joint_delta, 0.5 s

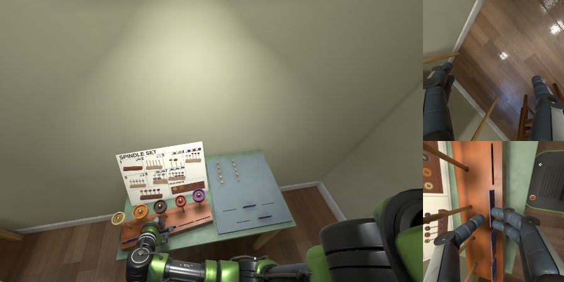R joints -75 7 91 -55 -83 -121, 327 166 908, 30 -18 -94, -94 -19 -26, 11, tips 0 -24 145, 12 5 144, -12 4 144. L joints 88 20 68 -13 -96 -49, 112 749 826, 30 29 -91, -71 -57 -42, 126, tips 0 75 145, 12 -74 147, -12 -74 147. Torso joints 713. Base. Head -9 49. Camera 109 -8 1717, 65 -10 -75, -15 -99 0

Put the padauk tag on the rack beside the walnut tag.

R499431597507484484499t500500500i500500500m500500500 L500500501500500500500
